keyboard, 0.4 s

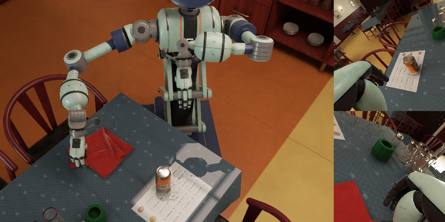R -358 1333 797, 1 100 1, -7 1 -100, 26, tips 15 26 124, 24 67 125, 7 67 125, -10 40 66. L 68 1098 977, 0 100 0, -10 0 99, 96, tips 15 12 123, 21 -106 124, 4 -106 125, -13 -107 122. Camera 1384, 1 78 63, 100 -1 0

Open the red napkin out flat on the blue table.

R> d27 r1 s7 i1 q15
